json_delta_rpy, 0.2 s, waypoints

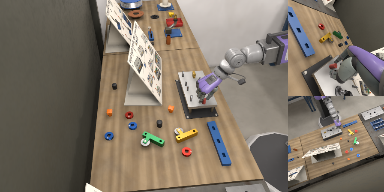R 664 -38 86, 2 -20 -98, 96 26 -4, 9, tips 15 27 122, 15 68 123, 7 34 80, -8 30 73, -18 31 64. Base. Camera 1060 698 834, -12 -74 -67, -98 20 -5

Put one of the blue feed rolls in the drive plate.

{"arm": {"position": {"x": 0.0, "y": -0.7, "z": -0.4}, "rotation": {"roll": -0.4, "pitch": -0.2, "yaw": 0.0}, "grip": 0.11, "thumb": {"thumb_x": 0.1, "thumb_y": -0.6, "thumb_z": 0.0}, "index": {"index_x": -0.1, "index_y": -0.4, "index_z": 0.0}, "middle": {"middle_x": -0.1, "middle_y": 0.8, "middle_z": 3.5}, "ring": {"ring_x": 0.0, "ring_y": 1.4, "ring_z": 3.9}, "little": {"little_x": 0.0, "little_y": 0.7, "little_z": 5.1}}, "base": {"forward": -0.5, "left": 0.0, "turn_left": 0.0}}
